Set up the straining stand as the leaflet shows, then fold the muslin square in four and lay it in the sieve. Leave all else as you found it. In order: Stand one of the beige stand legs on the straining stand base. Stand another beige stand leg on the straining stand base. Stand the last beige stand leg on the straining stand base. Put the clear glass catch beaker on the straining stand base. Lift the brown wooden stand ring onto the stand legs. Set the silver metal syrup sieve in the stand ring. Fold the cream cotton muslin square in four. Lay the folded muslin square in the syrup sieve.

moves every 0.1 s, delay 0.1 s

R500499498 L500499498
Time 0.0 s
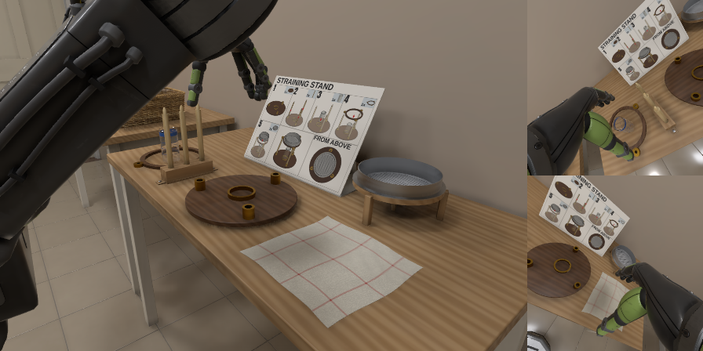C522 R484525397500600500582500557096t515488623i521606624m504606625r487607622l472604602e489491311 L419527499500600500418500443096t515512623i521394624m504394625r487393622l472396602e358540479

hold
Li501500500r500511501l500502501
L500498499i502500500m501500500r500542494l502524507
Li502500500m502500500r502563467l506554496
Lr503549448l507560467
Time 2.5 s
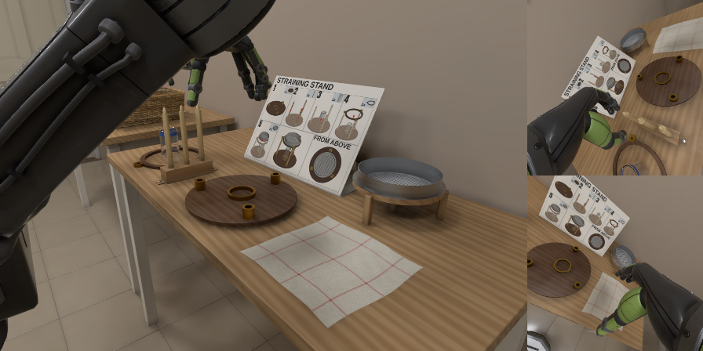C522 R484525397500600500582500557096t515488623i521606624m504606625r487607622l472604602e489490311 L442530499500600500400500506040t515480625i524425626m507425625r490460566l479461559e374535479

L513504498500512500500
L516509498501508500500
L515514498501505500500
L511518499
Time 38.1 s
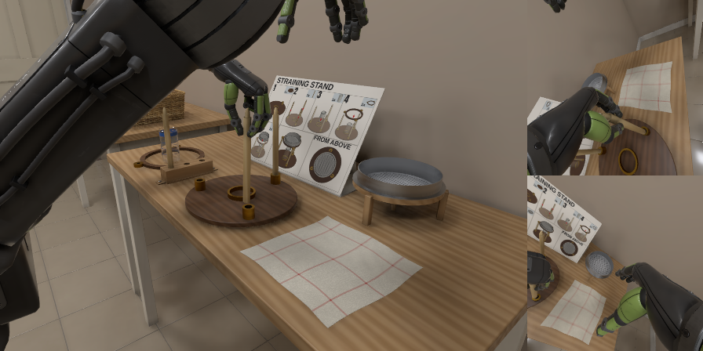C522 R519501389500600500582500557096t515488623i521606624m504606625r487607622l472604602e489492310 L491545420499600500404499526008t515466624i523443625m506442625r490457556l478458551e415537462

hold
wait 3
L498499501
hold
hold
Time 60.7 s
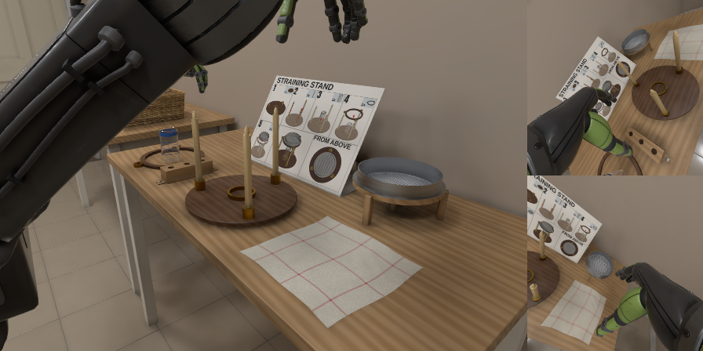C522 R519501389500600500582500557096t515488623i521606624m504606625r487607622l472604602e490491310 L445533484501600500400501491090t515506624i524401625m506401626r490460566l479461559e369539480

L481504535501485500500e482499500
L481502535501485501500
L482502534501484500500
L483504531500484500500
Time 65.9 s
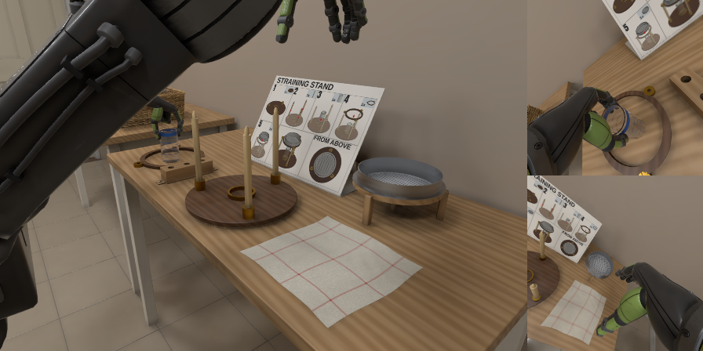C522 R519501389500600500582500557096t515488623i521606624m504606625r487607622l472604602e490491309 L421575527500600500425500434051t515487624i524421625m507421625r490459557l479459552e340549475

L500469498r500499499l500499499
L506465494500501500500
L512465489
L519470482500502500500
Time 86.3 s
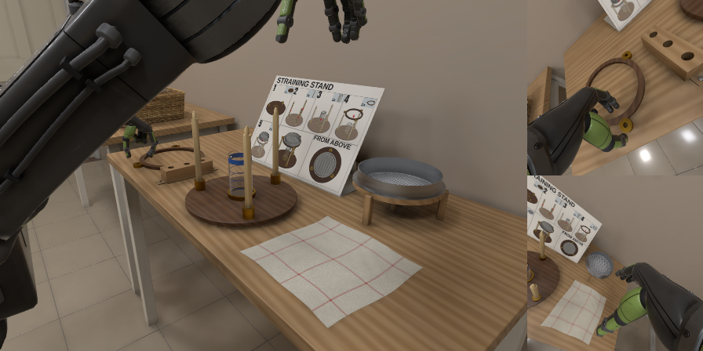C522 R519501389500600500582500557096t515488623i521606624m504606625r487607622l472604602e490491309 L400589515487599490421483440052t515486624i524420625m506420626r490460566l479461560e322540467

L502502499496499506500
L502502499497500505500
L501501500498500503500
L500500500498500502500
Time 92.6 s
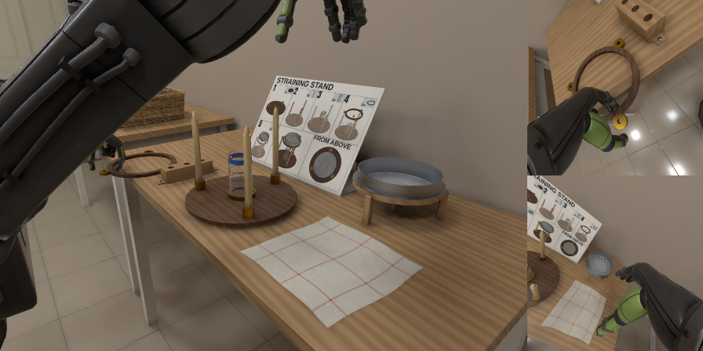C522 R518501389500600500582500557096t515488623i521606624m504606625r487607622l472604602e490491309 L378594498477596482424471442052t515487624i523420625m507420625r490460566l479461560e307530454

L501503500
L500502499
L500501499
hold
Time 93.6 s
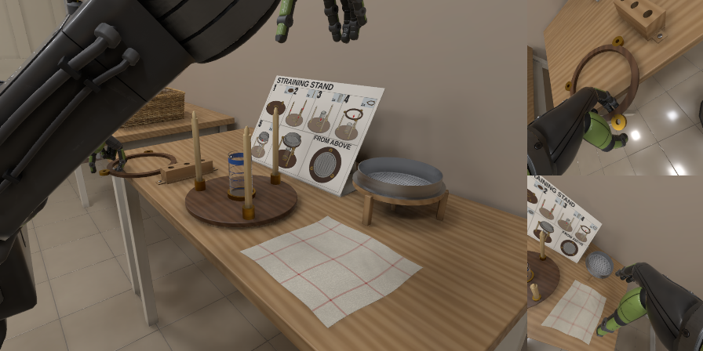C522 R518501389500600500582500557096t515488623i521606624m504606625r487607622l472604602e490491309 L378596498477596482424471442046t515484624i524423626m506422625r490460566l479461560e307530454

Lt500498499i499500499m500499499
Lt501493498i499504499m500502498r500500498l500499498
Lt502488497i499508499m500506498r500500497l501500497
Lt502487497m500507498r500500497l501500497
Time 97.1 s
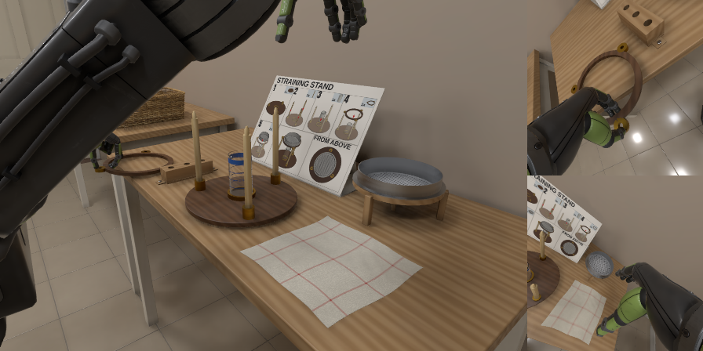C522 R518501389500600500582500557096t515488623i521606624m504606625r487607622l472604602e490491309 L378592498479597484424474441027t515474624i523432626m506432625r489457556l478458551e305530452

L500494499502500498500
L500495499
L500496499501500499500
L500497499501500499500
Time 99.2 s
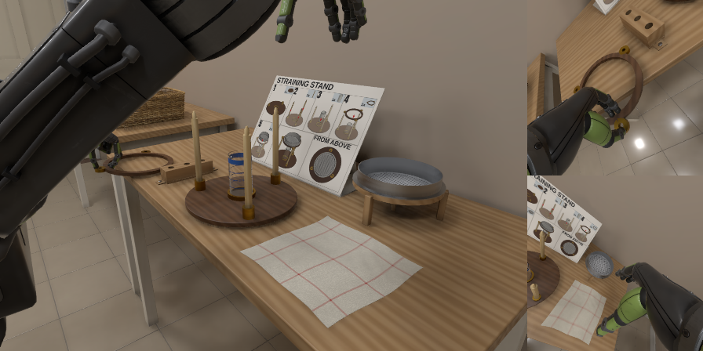C522 R518501389500600500582500557096t515488623i521606624m504606625r487607622l472604602e490491309 L378592498484598487423479440027t515475624i523432626m506432625r489457556l478458551e304529450

L500504499
L500503499
L501502499
L501501499500500500500
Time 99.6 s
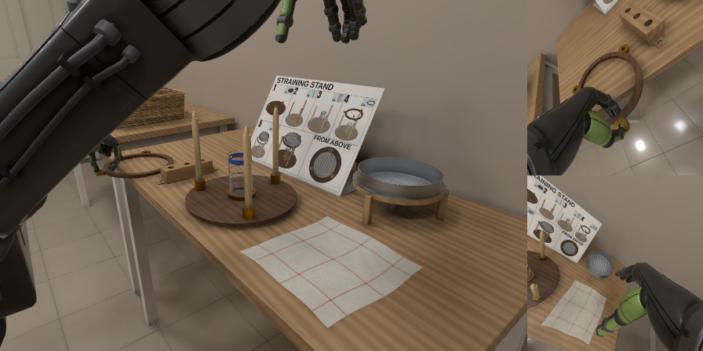C522 R518501389500600500582500557096t515488623i521606624m504606625r487607622l472604602e490491309 L377594498485598488422481440027t515475624i523433626m506433624r489457556l478458551e303529449

Li500506499m500505499
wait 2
L501499500500500500500t501491498i499503499m500503499
Lt499500500i499500500m500501500
Lt500502500i500498500m500498500
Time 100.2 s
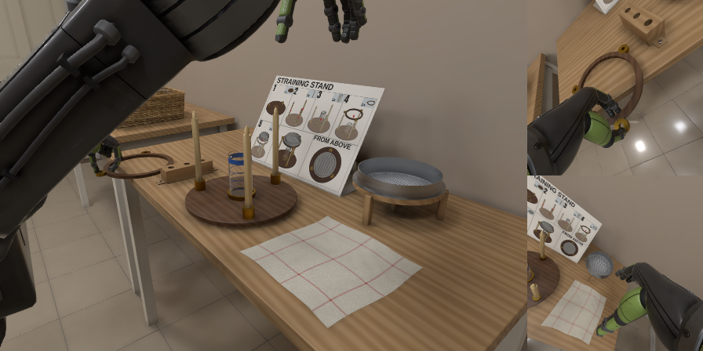C522 R518501389500600500582500557096t515488623i521606624m504606625r487607622l472604602e490491309 L378595498485598488422481440027t516475624i523433626m506433624r489457556l478458551e303529449

Lt500504500i500495500m500495500
Lt500510500i500489500m500489500r500501502l500501501
Lt500510500m500492501r501503503l501503503
L500499499t500506500i500495500r500502506l500501504
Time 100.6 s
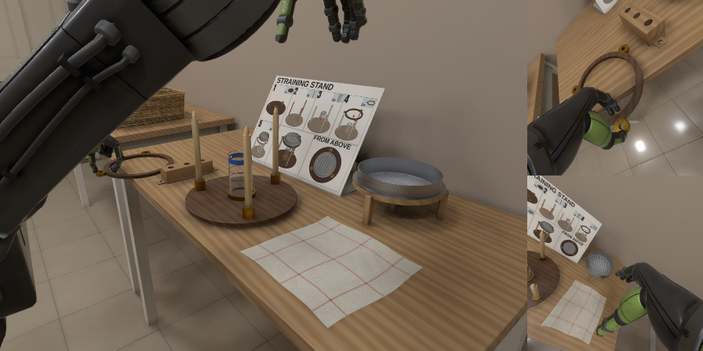C522 R518501389500600500582500557096t515488623i521606624m504606625r487607622l472604602e490491309 L378595498485598488422481440043t515482625i523425626m506425625r490458557l478459551e303529449

Lt500501500r500501504l500501503
L500499499t500499500l500499504
Lr500500502l501501504
Lt500499500r500500502
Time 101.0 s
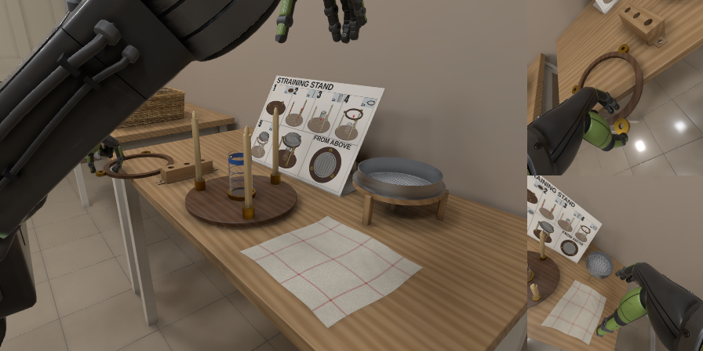C522 R518501389500600500582500557096t515488623i521606624m504606625r487607622l472604602e490491309 L378595498485598488422481440048t515485624i523422626m506423625r490460562l478460557e303529449

Lr500500502l501501502
Lr500500502
Lm500499500r500500502l500500501
Lr500500502
L500497499
L501494499
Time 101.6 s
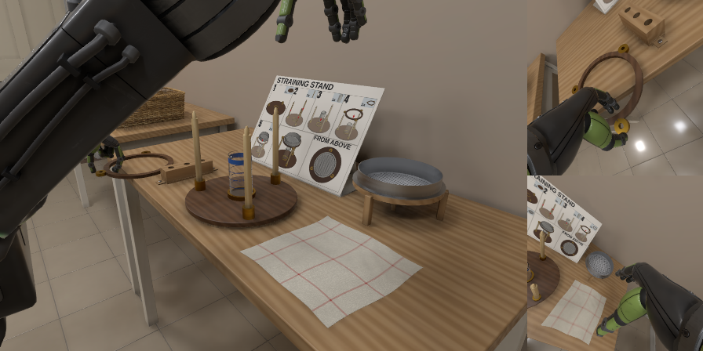C522 R518501389500600500582500557096t515488623i521606624m504606625r487607622l472604602e490491309 L378595498485598488422481440048t515485624i523422626m506422625r490460566l479461560e303529449

L501489499
L501484499
L503483501
L508485505501499499500
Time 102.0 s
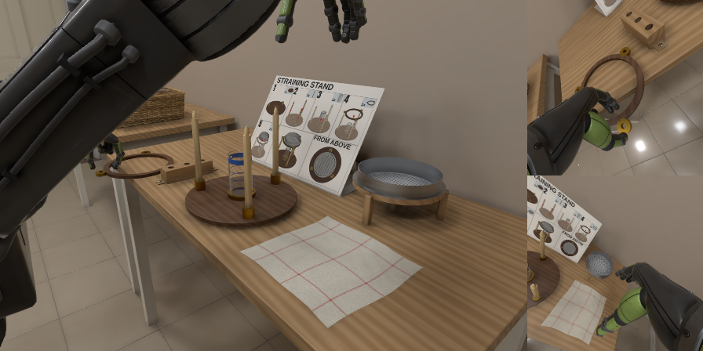C522 R518501389500600500582500557096t515488623i521606624m504606625r487607622l472604602e490491309 L378591498485598488422481440048t515485624i523422626m506422625r490460566l479461560e303529449

L513489508502497498500
L515495510503495497500
L516499510503494497500
L517500511504494497500
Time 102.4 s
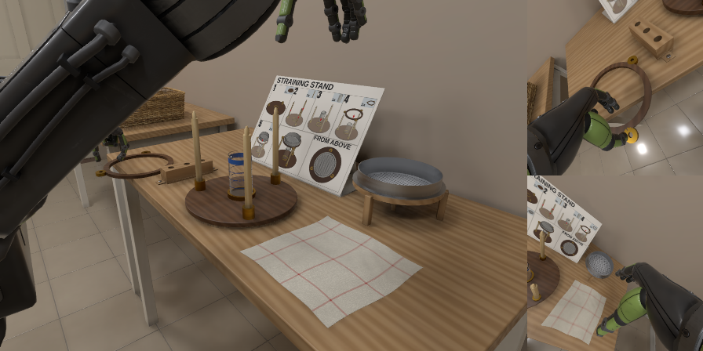C522 R518501389500600500582500557096t515488623i521606624m504606625r487607622l472604602e490491309 L382587501488599490424484437048t515485624i523422626m506422625r490460566l479461560e305530452

L518500511504495497500
L519500511504495497500
L519500511504495496500
L519500511504495496500
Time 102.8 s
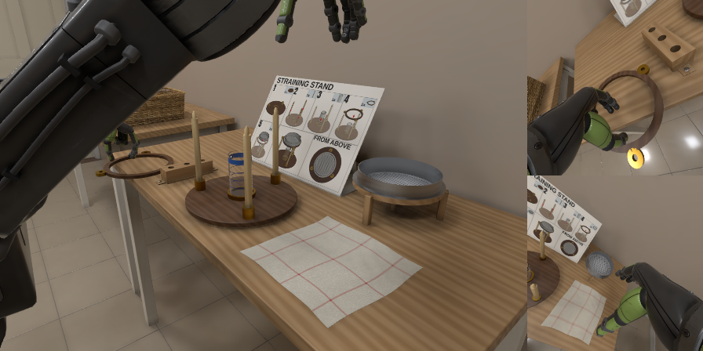C522 R518501389500600500582500557096t515488623i521606624m504606625r487607622l472604602e490491309 L390587507493600494429491430048t515485624i523422626m506422625r490460566l479461560e309532456

L517500510503495497500
L514500509503496498500
L510500507502497498500
L507499505502498498500
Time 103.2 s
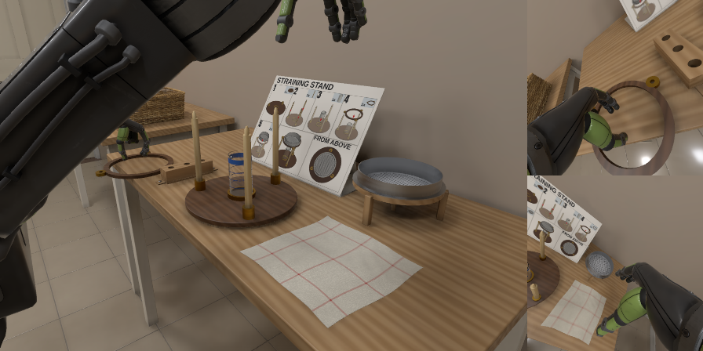C522 R519501389500600500582500557096t515488623i521606624m504606625r487607622l472604602e490491309 L398588512498600499434498425048t515485624i523422626m506422625r490460566l479461560e314535461

L504499503
L502499500501499500500
hold
L500499499500500500500
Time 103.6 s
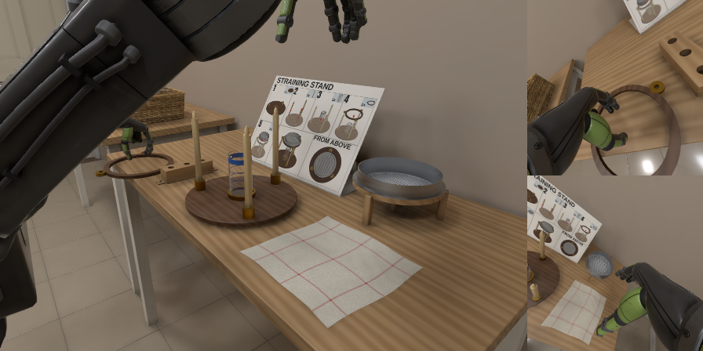C522 R519501389500600500582500557096t515488623i521606624m504606625r487607622l472604602e490491309 L400588513500600500436500423048t515485624i523422626m506422625r490460566l479461560e315535462

hold
hold
Lt500501500i501497499
Lt499513501i501484498m500491500r500501504l500500501
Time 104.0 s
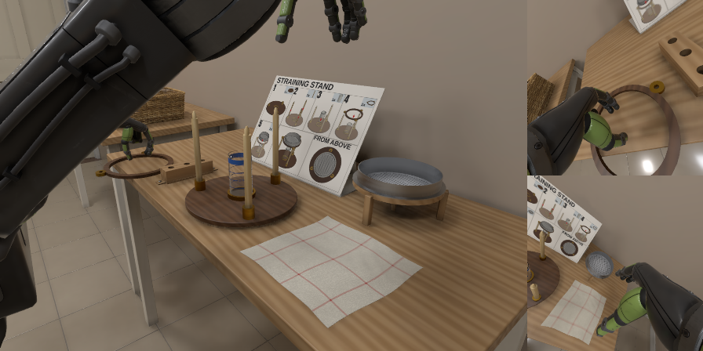C522 R519501389500600500582500557096t515488623i521606624m504606625r487607622l472604602e490491309 L400588513500600500436500423048t515485624i523422626m506422625r490460566l479461560e315535462

Lt500532496i499470494m499473496r498491529l501500515
Lt500543486i498462488m498463491r495455547l497480540
Lt500535483i497467485m498461484r495419533l492438538
Lt499520486i498479487r497427508l489418506
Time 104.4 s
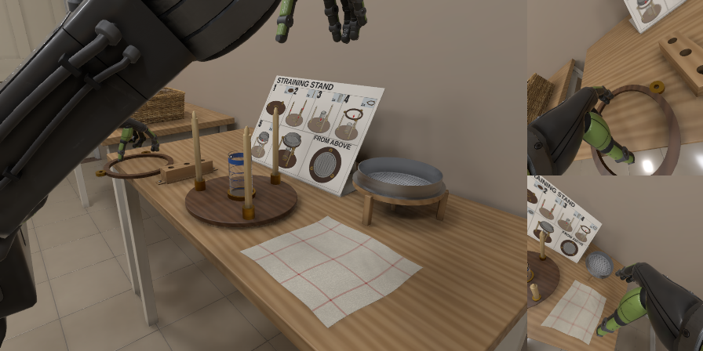C522 R519501389500600500582500557096t515488623i521606624m504606625r487607622l472604602e490491309 L400588513500600500436500423096t515523617i522385617m505389619r485434610l477452593e315535462

Lt500508493m499487492r502461493l495442486
Lt500503497i500497497r503485493l499475481
Lm500498499r502491495l501492492
Lt502499503i503502503m500502503r499502503l498505505
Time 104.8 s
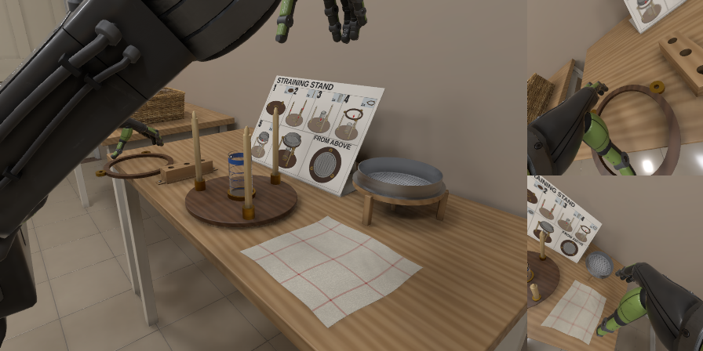C522 R519501389500600500582500557096t515488623i521606624m504606625r487607622l472604602e490491309 L400588513500600500436500423096t515536607i521371607m504370609r487374607l470378588e315535462

Lt502499503r498502503l497504505
Lt502499503l498502502
Lt502499502i501502502m500502502r500502502l500502502
Lt502498502i500502502m500502503
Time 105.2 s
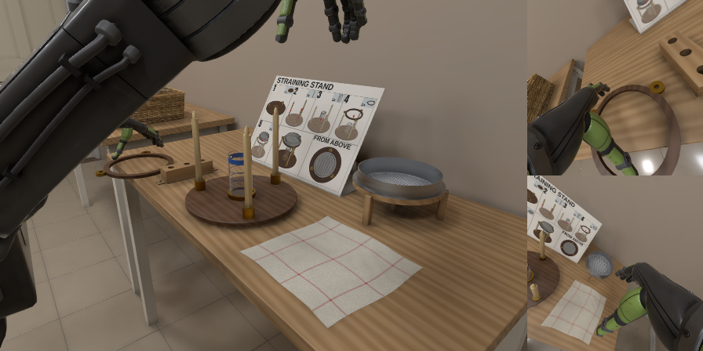C522 R519501389500600500582500557096t515488623i521606624m504606625r487607622l472604602e490491309 L400588513500600500436500423096t517535611i524372610m504372612r485374609l467381591e315535462

Lt502498502i500502502m500502503r500502502
Lt502498502i500502502m500502503r500502502l501502502
Lt502499501i500502502m500502502r500502502
Lt500499501i500502502m500502503r500502502l501502502
Lt499500500i500502502m500502502r500502502l501503503
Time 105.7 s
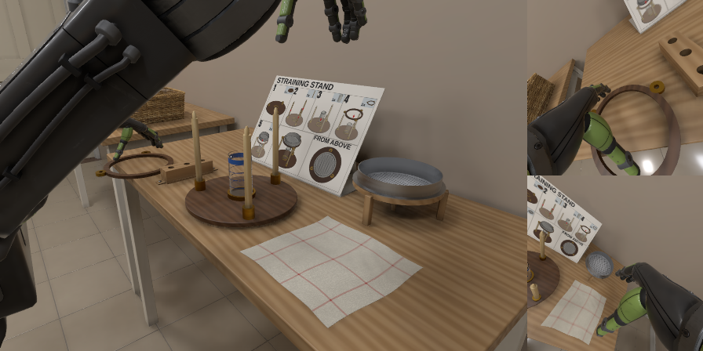C522 R519501389500600500582500557096t515488623i521606624m504606625r487607622l472604602e490491309 L400588513500600500436500423096t520532613i524375613m504375616r485378613l468384594e315535462

Lt498500500i500502502m500502502r500502502l501504503
Lt498500500i500502502m500502502r500502502l501504503
Lm500502502
Lt499500500i501494496m500499500r499495497l500502502
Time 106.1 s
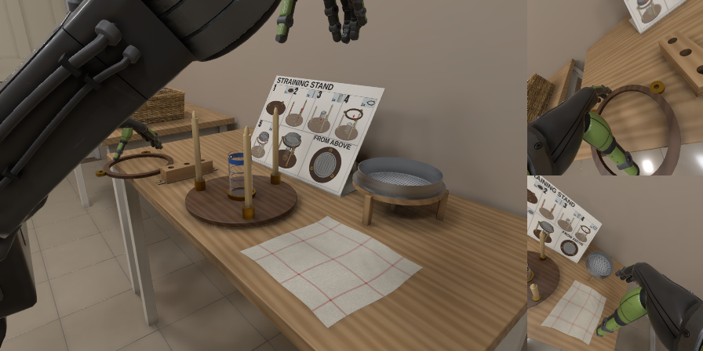C522 R519501389500600500582500557096t515488623i521606624m504606625r487607622l472604602e490491309 L400588513500600500436500423096t518531614i524378616m504378619r486381615l470389598e315535462

Lm500497500r499494497l500502502
Li500494496
Li500496497m500497500r500497499l501501501
Li500496497m500497499r500497499
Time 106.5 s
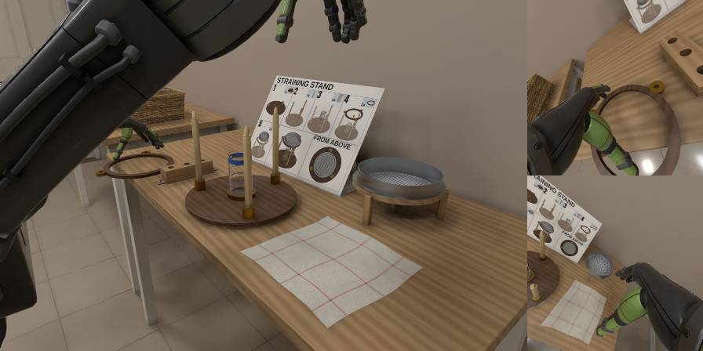C522 R519501389500600500582500557096t515488623i521606624m504606625r487607622l472604602e490491309 L400588513500600500436500423096t518531614i524371611m504375619r485375612l470392600e315535462

Lm500497499
Lm500497499r500497499
Lr500497498
Lm500498500r500497498
Lm500498500r500497498
Lm500498499
Lm500497499
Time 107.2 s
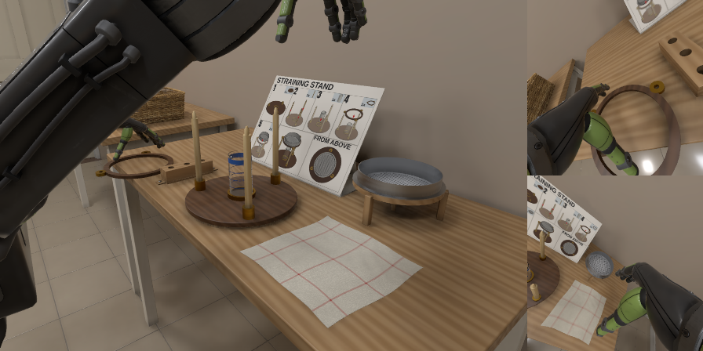C522 R519501389500600500582500557096t515488623i521606624m504606625r487607622l472604602e490491309 L400588513500600500436500423096t518531614i525368609m504369618r484368609l471392600e315535462

hold
Lt498496503i501497498m500507504r500498498l500504503
Lt498493504m500507504l498506504
Lm499507503l498506504
Li500498498m498507503l498506503
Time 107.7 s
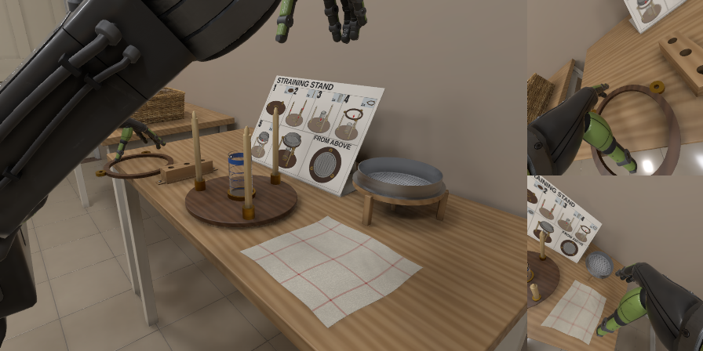C522 R519501389500600500582500557096t515488623i521606624m504606625r487607622l472604602e490491309 L400588513500600500436500423096t516525618i525365606m504373621r484366607l469397603e315535462

Li500498498m498507503l498506503
Lt501500500i500498498m500507503l498506503
Lm502507503l499507503
Li500498498m502507502l499507502
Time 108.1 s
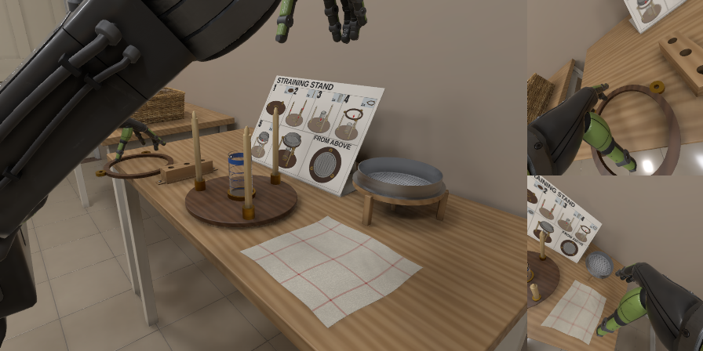C522 R519501389500600500582500557096t515488623i521606624m504606625r487607622l472604602e490491309 L400588513500600500436500423096t516524618i525364606m502382624r484365607l467405607e315535462

Li500498498m501507502l499507502
Lm500507502l499507502
Lm500507501l499507502
Lt499499501m500508502l500507501
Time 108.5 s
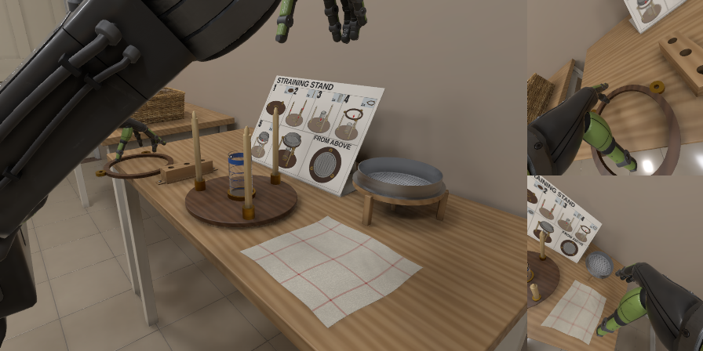C522 R519501389500600500582500557096t515488623i521606624m504606625r487607622l472604602e490491309 L400588513500600500436500423096t517524618i525363605m504391627r484365607l465415610e315535462

Lm500508501l500507501
Lt500501500m500508501l501506501
Lt500503499m500508501l502506501
Lm500508501l502506500
